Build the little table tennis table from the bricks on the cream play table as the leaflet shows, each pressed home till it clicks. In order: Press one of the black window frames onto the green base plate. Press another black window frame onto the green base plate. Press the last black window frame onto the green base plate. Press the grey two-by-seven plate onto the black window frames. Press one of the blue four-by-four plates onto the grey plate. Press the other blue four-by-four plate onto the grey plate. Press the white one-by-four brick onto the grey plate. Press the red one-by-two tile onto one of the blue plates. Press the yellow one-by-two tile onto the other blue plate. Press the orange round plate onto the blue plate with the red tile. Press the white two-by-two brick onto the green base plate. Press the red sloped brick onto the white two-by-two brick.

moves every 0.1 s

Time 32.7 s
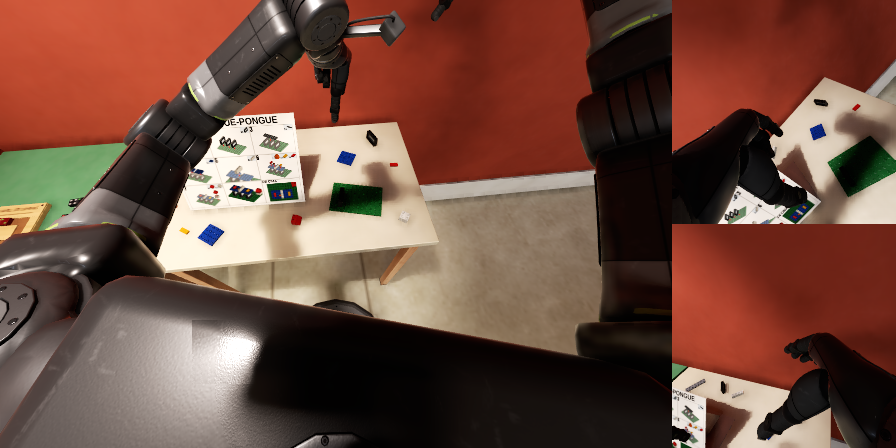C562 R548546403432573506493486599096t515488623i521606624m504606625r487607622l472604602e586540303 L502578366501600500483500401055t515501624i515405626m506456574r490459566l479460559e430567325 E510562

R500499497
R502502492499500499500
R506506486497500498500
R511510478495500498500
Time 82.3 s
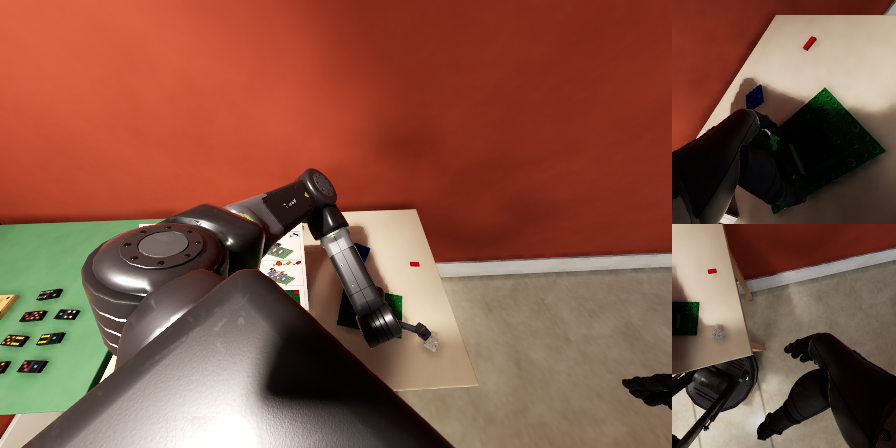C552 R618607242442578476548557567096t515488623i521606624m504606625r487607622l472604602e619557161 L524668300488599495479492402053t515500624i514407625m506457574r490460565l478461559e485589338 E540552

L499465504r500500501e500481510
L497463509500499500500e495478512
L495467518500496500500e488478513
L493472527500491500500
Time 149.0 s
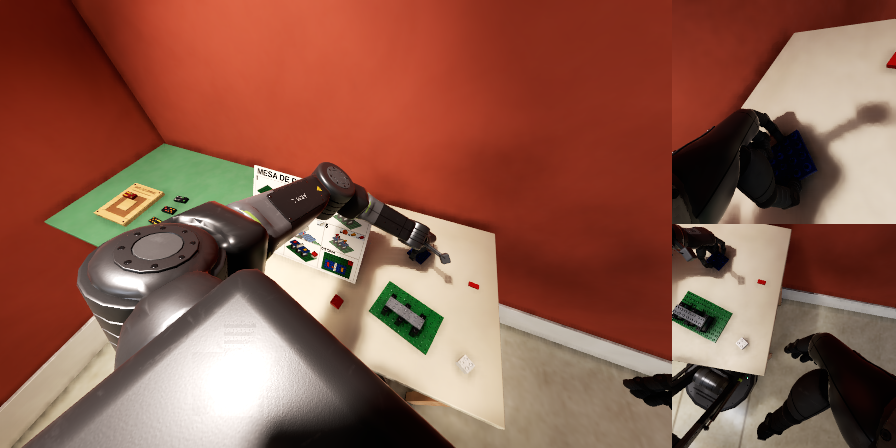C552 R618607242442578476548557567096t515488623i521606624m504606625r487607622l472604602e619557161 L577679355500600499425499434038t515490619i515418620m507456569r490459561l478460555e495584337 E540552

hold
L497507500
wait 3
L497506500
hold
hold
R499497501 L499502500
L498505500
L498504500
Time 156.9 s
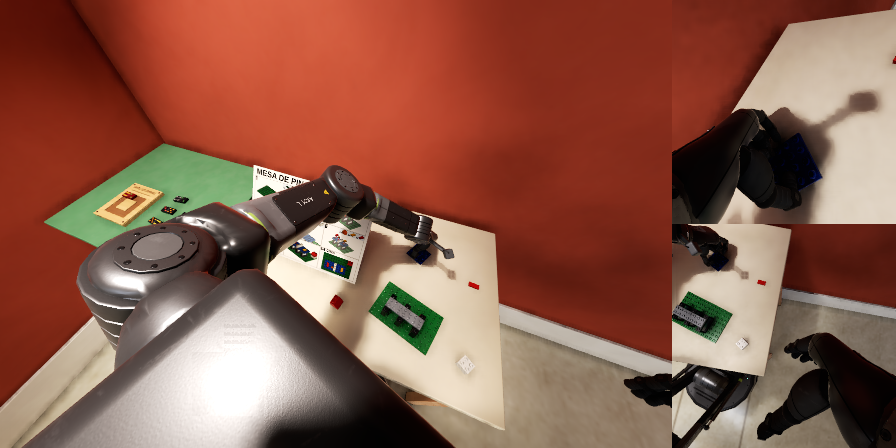C552 R618607242442578476548557567096t515488623i521606624m504606625r487607622l472604602e618557161 L578680356493600494424491435029t516483607i516423608m507456575r490460566l479461559e499584334 E540552

hold
L499498500
hold
L499500500
hold
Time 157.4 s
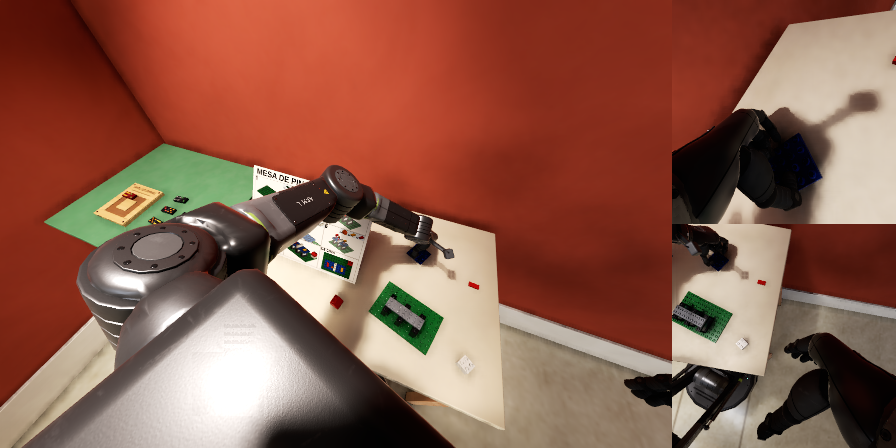C552 R618606242442578476548557567096t515488623i521606624m504606625r487607622l472604602e618557161 L578680356493600494424491435029t516483607i516423608m507456575r490460566l479461559e499584334 E540552

L498501499
L498501499
L498502499
L499502500
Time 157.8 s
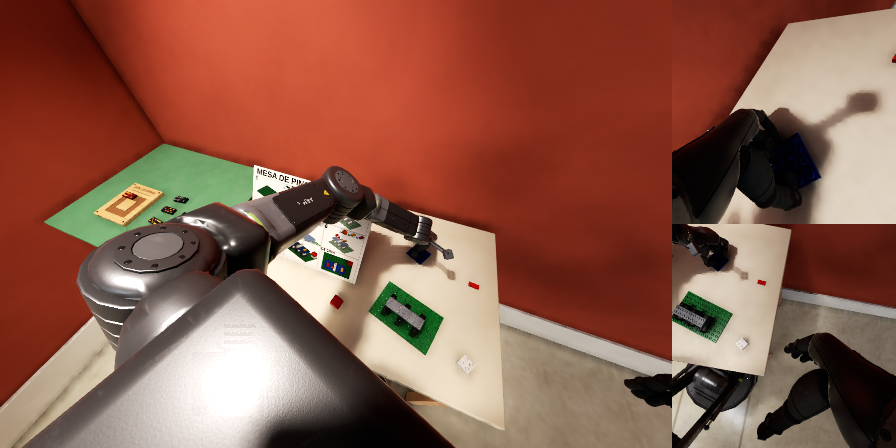C552 R618606242442578476548557567096t515488623i521606624m504606625r487607622l472604602e618557161 L578681356493600494424491435029t517483607i516423608m507456575r490460566l479461559e499584334 E540552

Lt499500500
hold
hold
L498502500t500497500i500504500
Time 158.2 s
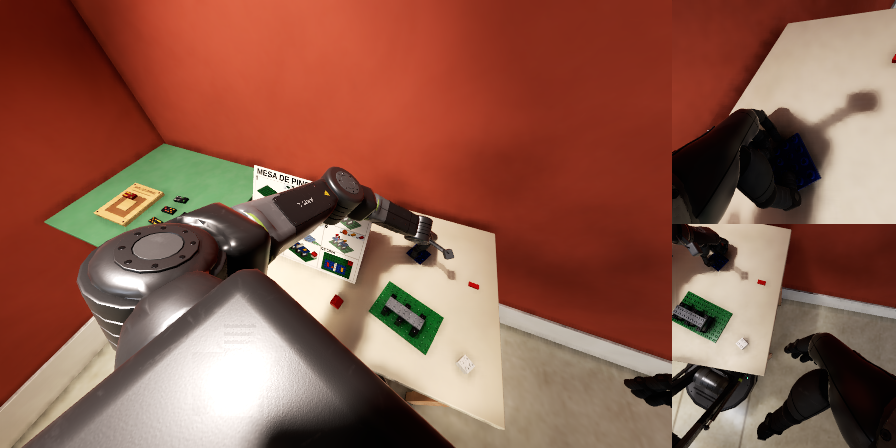C552 R618607242442578476548557567096t515488623i521606624m504606625r487607622l472604602e618557161 L578681356493600494424491435028t516483607i516423608m507456575r490460566l479461559e499584334 E540552

Lt501495500i501505500
L498501500i501505500
L499500500t501496500i501505500
Lt500501500i500501499
Lt500496499i500504498m500500498r500500499l500500499
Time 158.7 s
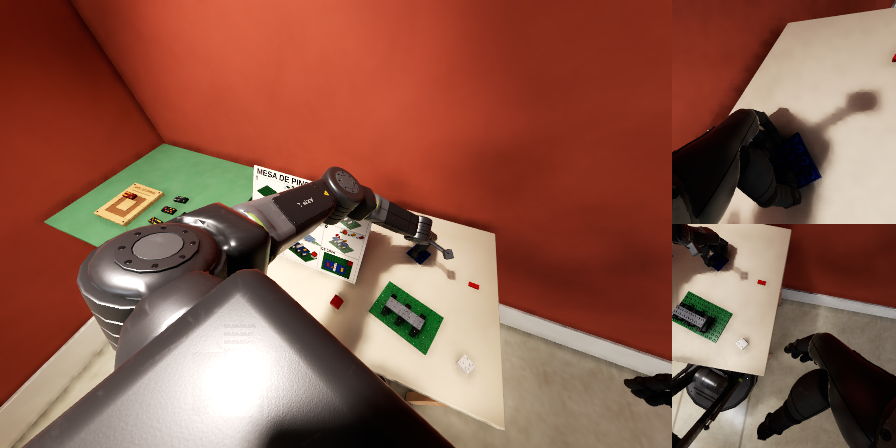C552 R618607242442578476548557567096t515488623i521606624m504606625r487607622l472604602e618557161 L578681356493600494424491435024t516481607i517428608m507456575r490460566l479461559e499584334 E540552

Lt500492498i501507497m500500497r500500497l500500497
Lt500490498i501509497m500500497l501500497
Lm500500497r500500497
L499500500m500500497r500500497l501499498
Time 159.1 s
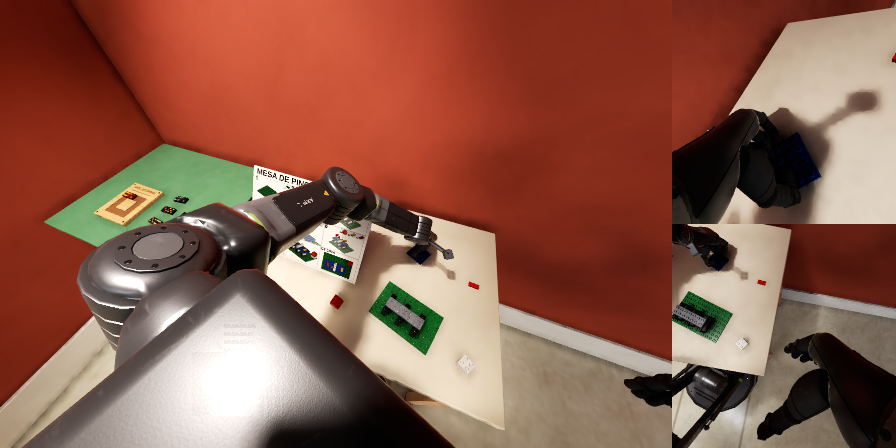C552 R618606242442578476548557567096t515488623i521606624m504606625r487607622l472604602e618557161 L578681356493600494424491435024t516480607i517428608m507456570r490460562l479461556e499584334 E540552

Li502510497m500500497r500500497l501499498
Lm500500497r500500497l500500498
Lm500500497r500500497l500500498
R499496500 L499499500
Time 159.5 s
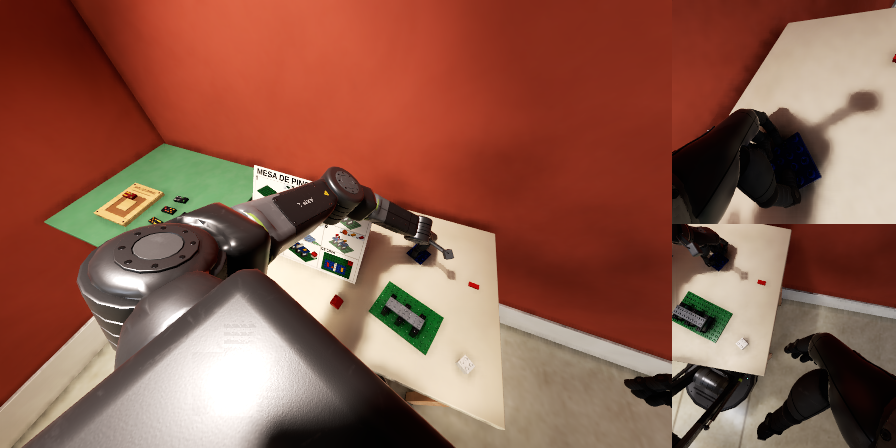C552 R618606242442578476548557567096t515488623i521606624m504606625r487607622l472604602e618557161 L578681356493600494424491435024t516480607i517428608m507456567r491460559l479460553e499584334 E540552

Lm500500497r500499498l500499498
hold
Lt500494498i500507498m500500497
L499498500t501492497i501508497m500499498r499499499l500499499
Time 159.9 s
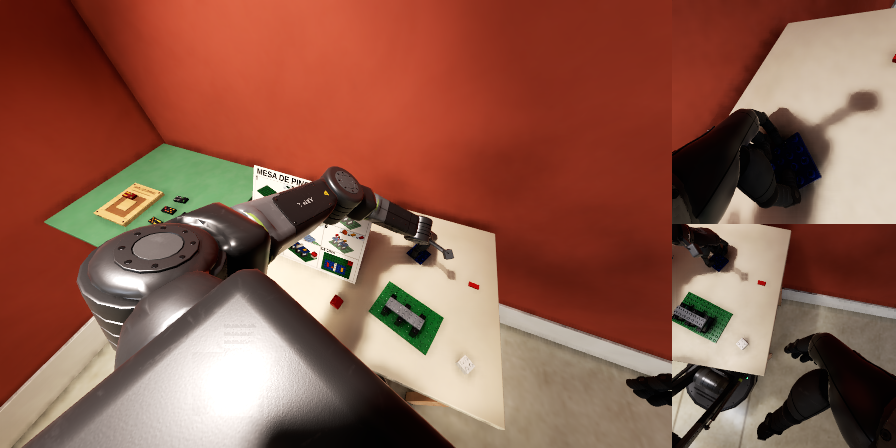C552 R618606242442578476548557567096t515488623i521606624m504606625r487607622l472604602e618557161 L578681356493600494424491435023t516480607i517428608m507456563r491459557l479459552e499584334 E540552

L499496500t500496498i500505498
R498499500 L499494500r499499499
L499494499r500498499
L499495499
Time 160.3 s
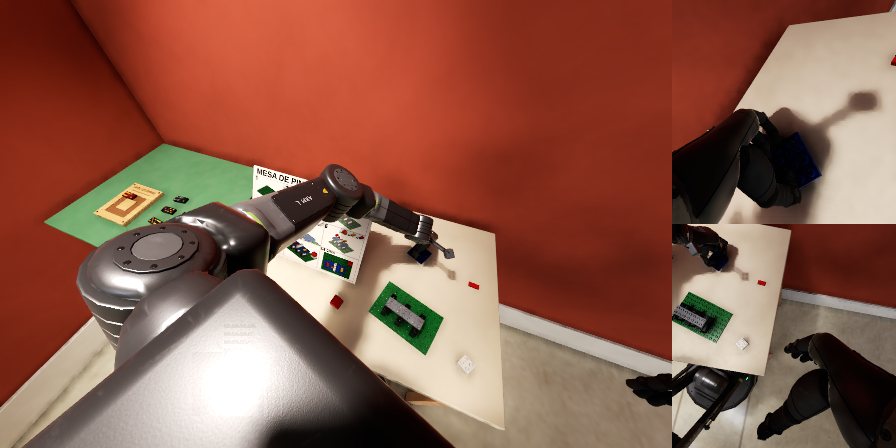C552 R618606242442578476548557567096t515488623i521606624m504606625r487607622l472604602e618557161 L578679356493600494424491435024t517480607i517428608m507455563r490458556l478459551e499584335 E540552

L499495500
L499495500
L499495500t499495498i501506498
hold
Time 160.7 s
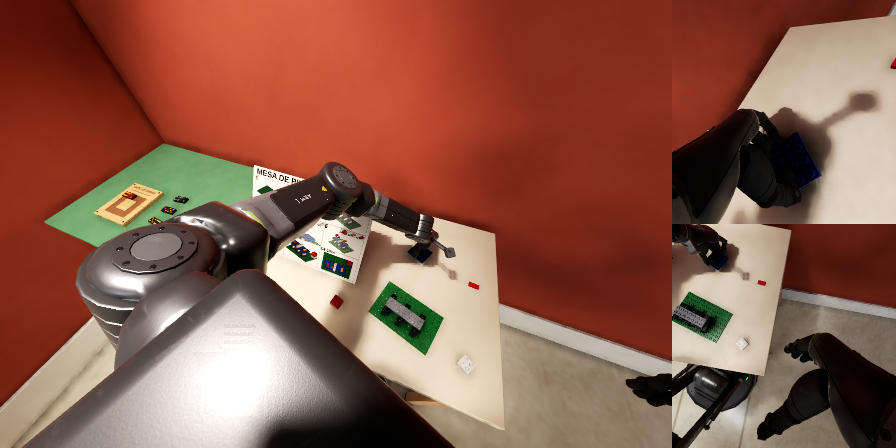C552 R618606242442578476548557567096t515488623i521606624m504606625r487607622l472604602e618557161 L578678356493600494424491435024t517480607i517428608m507455563r490457556l478459551e498583335 E540552

L499497501
hold
hold
Lt500494498i501507498
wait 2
L498495498
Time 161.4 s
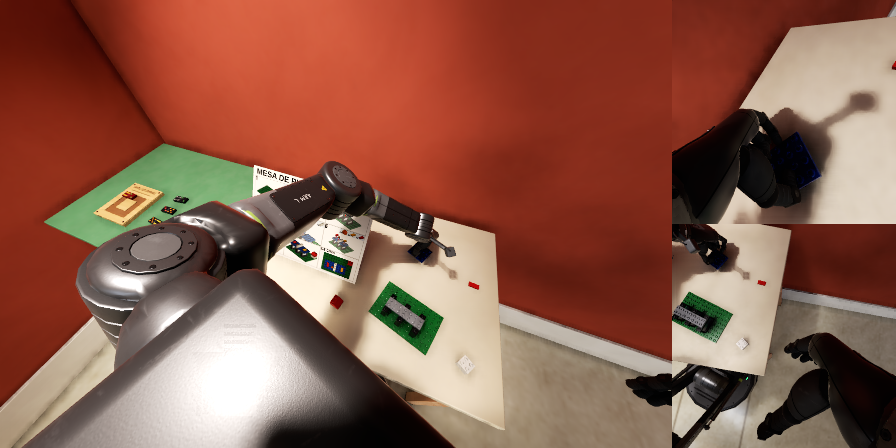C552 R618606242442578476548557567096t515488623i521606624m504606625r487607622l472604602e618557161 L578678356493600494424491435024t517480607i517428608m507455563r490457556l478459551e498582335 E540552

L497490497
L498484496i501508497
L498480495t499493497
L497478493
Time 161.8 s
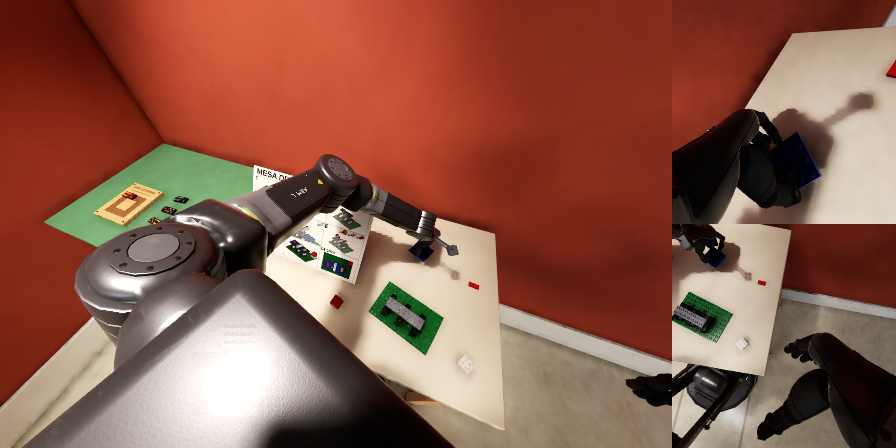C552 R618606242442578476548557567096t515488623i521606624m504606625r487607622l472604602e618557161 L578672355493600495424492435024t517480607i517428608m507455563r490457556l478459551e496579338 E540552

L495480489
L494484485499498500500e494488507
L493488481499497500500t500492497i502509497
L492491477499497500500
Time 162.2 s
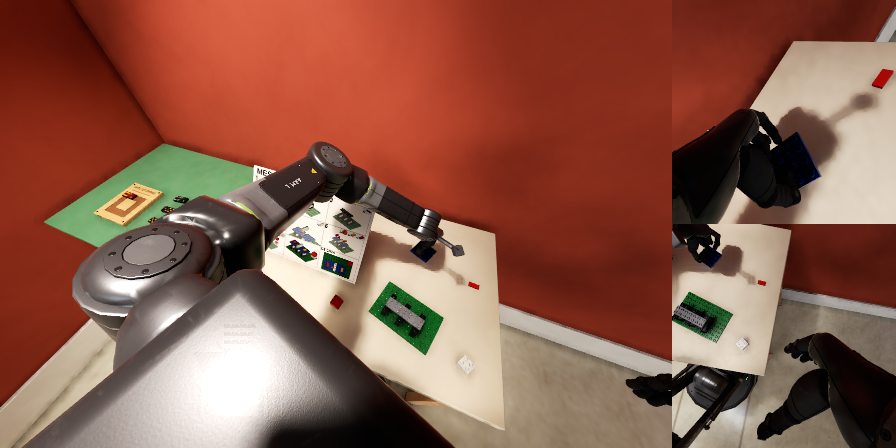C552 R618606242442578476548557567096t515488623i521606624m504606625r487607622l472604602e618557161 L576666350494600494425491434024t516480607i516427608m507455563r490457556l478459551e493574341 E540552

L491493475499497500500
L490494474499497501500
L490495475499497501500
L491494475499497501500e500498500
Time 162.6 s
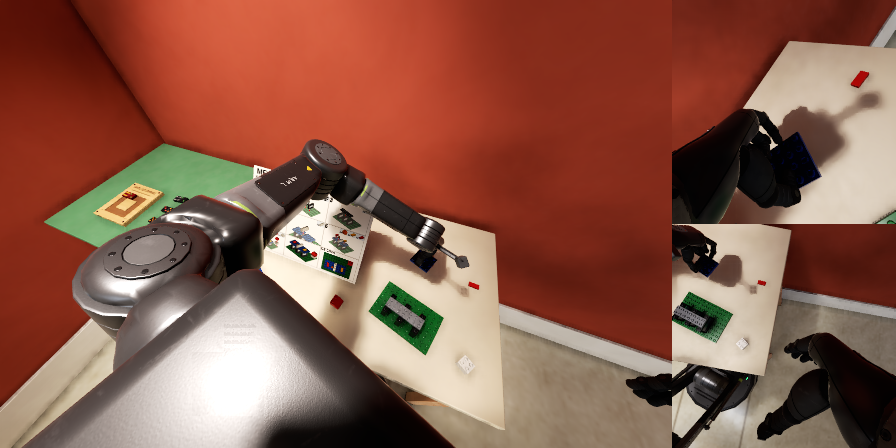C552 R618606242442578476548557567096t515488623i521606624m504606625r487607622l472604602e618557161 L573664339493600493429490431024t516480607i517427608m507455563r490457556l478459551e491574342 E540552

L491494475500497500500e501497500
L492493475500497500500
L492494474499497500500
L492495474499497501500
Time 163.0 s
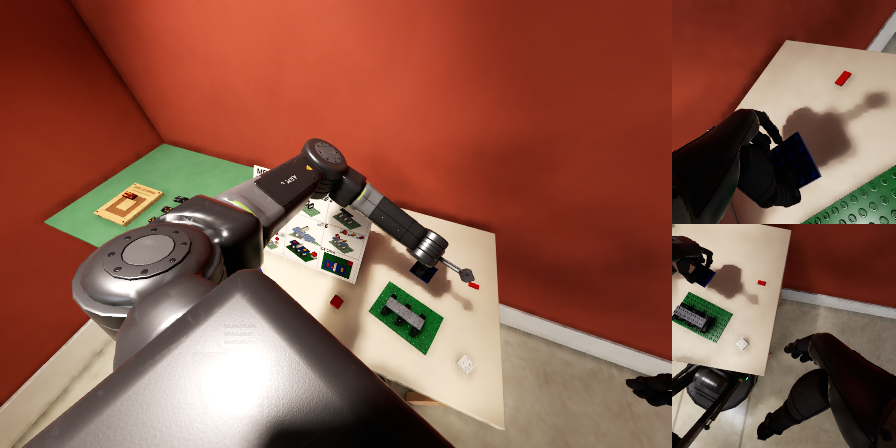C552 R618606242442578476548557567096t515488623i521606624m504606625r487607622l472604602e618557161 L570662330494600492432490428024t516480607i517427608m507455563r490457556l478459551e491574343 E540552

L491496474499497501500
L490495475
L490494475499497500500e504501498
L491495475499497500500
